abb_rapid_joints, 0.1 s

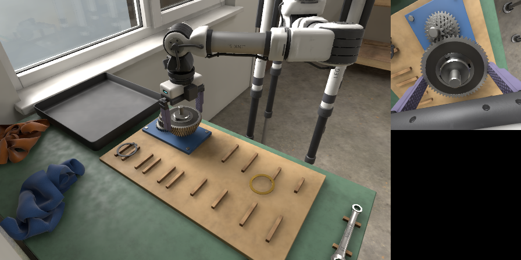R joints -32 102 88 101 78 89 36, 719 -167 93, 0 -1 -100, -97 26 0, 110. Torso joints 555. Camera 1232 205 545, -66 -43 -62, -53 85 -3
MoveAbsJ [-32.2,101.8,87.9,100.8,77.7,89.5,36.3], vmax, fine, tool0;
g_MoveTo 110.0;
Set_torso [555.4];

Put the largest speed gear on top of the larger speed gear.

MoveAbsJ [-32.7,104.0,86.0,99.6,75.2,91.7,34.4], vmax, fine, tool0;
g_MoveTo 75.0;
